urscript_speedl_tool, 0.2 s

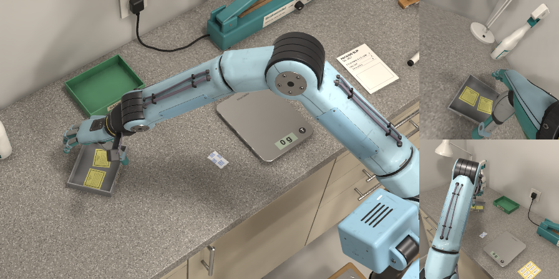R -223 1443 889, 0 100 0, -97 0 24, 96, tips 15 -25 116, 21 119 116, 4 119 117, -13 120 113, -28 115 94. Camera 2421, 3 84 55, 100 -4 0

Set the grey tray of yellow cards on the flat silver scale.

speedl(in_tool([0.000, 0.000, 0.082, 0.00, 0.00, 0.00]), a=5)
rq_move(0)
set_thumb([0.000, 0.000, 0.000])
set_index([0.000, 0.000, 0.000])
set_middle([0.000, 0.000, 0.000])
set_ring([0.000, 0.000, 0.000])
set_little([0.000, 0.000, 0.000])
